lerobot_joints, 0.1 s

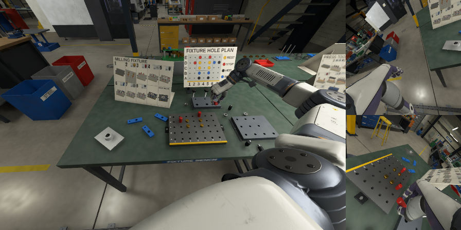R joints 53 82 -54 78 122 -82 -82, 464 -500 974, 2 0 -100, 27 96 1, 7, tips 15 31 124, 16 61 125, 7 45 64, -10 42 57, -22 41 52. L joints -9 75 46 119 80 -94 18, 412 464 1136, 0 0 -100, -100 0 0, 96, tips 15 12 123, 21 -106 124, 4 -106 125, -13 -107 122, -28 -104 102. Torso joints 705. Base. Head -28 47. Camera 121 -37 1417, 61 -32 -73, -47 -88 0
{"right_j1.pos": 53.3, "right_j2.pos": 81.5, "right_j3.pos": -53.6, "right_j4.pos": 78.4, "right_j5.pos": 121.9, "right_j6.pos": -82.0, "right_j7.pos": -82.4, "right_grip.pos": 8, "right_thumb_x.pos": 15.4, "right_thumb_y.pos": 30.8, "right_thumb_z.pos": 123.7, "right_index_x.pos": 15.5, "right_index_y.pos": 61.2, "right_index_z.pos": 125.2, "right_middle_x.pos": 6.6, "right_middle_y.pos": 44.9, "right_middle_z.pos": 63.6, "right_ring_x.pos": -9.8, "right_ring_y.pos": 42.1, "right_ring_z.pos": 56.7, "right_little_x.pos": -21.6, "right_little_y.pos": 40.7, "right_little_z.pos": 52.1, "left_j1.pos": -8.6, "left_j2.pos": 74.7, "left_j3.pos": 45.7, "left_j4.pos": 119.0, "left_j5.pos": 80.2, "left_j6.pos": -94.4, "left_j7.pos": 17.6, "left_grip.pos": 100, "left_thumb_x.pos": 15.0, "left_thumb_y.pos": 12.0, "left_thumb_z.pos": 123.1, "left_index_x.pos": 21.1, "left_index_y.pos": -105.7, "left_index_z.pos": 124.2, "left_middle_x.pos": 4.0, "left_middle_y.pos": -106.2, "left_middle_z.pos": 125.3, "left_ring_x.pos": -12.6, "left_ring_y.pos": -106.9, "left_ring_z.pos": 121.5, "left_little_x.pos": -28.2, "left_little_y.pos": -104.4, "left_little_z.pos": 102.2, "t1.pos": 704.7, "forward.pos": 0.0, "left.pos": 0.0, "turn_left.pos": 0.0, "pan.pos": -27.8, "tilt.pos": 46.6}

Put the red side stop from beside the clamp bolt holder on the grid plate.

{"right_j1.pos": 54.9, "right_j2.pos": 76.8, "right_j3.pos": -53.1, "right_j4.pos": 75.6, "right_j5.pos": 120.5, "right_j6.pos": -85.8, "right_j7.pos": -70.5, "right_grip.pos": 0, "right_thumb_x.pos": 15.2, "right_thumb_y.pos": 37.1, "right_thumb_z.pos": 122.0, "right_index_x.pos": 16.3, "right_index_y.pos": 54.5, "right_index_z.pos": 123.1, "right_middle_x.pos": 6.6, "right_middle_y.pos": 44.4, "right_middle_z.pos": 64.2, "right_ring_x.pos": -9.8, "right_ring_y.pos": 42.3, "right_ring_z.pos": 56.4, "right_little_x.pos": -21.2, "right_little_y.pos": 40.4, "right_little_z.pos": 52.7, "left_j1.pos": -8.6, "left_j2.pos": 74.5, "left_j3.pos": 45.8, "left_j4.pos": 119.0, "left_j5.pos": 80.1, "left_j6.pos": -94.4, "left_j7.pos": 17.5, "left_grip.pos": 100, "left_thumb_x.pos": 15.0, "left_thumb_y.pos": 11.9, "left_thumb_z.pos": 123.1, "left_index_x.pos": 21.1, "left_index_y.pos": -105.6, "left_index_z.pos": 124.2, "left_middle_x.pos": 4.0, "left_middle_y.pos": -106.2, "left_middle_z.pos": 125.3, "left_ring_x.pos": -12.6, "left_ring_y.pos": -106.9, "left_ring_z.pos": 121.5, "left_little_x.pos": -28.2, "left_little_y.pos": -104.4, "left_little_z.pos": 102.2, "t1.pos": 705.1, "forward.pos": 0.0, "left.pos": 0.0, "turn_left.pos": 0.0, "pan.pos": -27.7, "tilt.pos": 46.6}
